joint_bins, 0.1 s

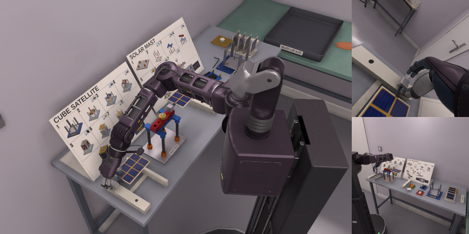R joints 81 44 -109 99 80 -30 -2, 496 -79 64, 0 0 -100, 51 86 0, 36, tips 13 15 104, 20 64 105, 5 64 105, -8 34 55, -18 33 50. Torso joints 733. Base. Camera 226 585 1099, 4 -70 -71, -100 -6 0

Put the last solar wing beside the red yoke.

127 128 128 128 128 128 128 80 128 128 128 128 128 128 128 128 128 128 128 128 128 128 128 128 128 128 128
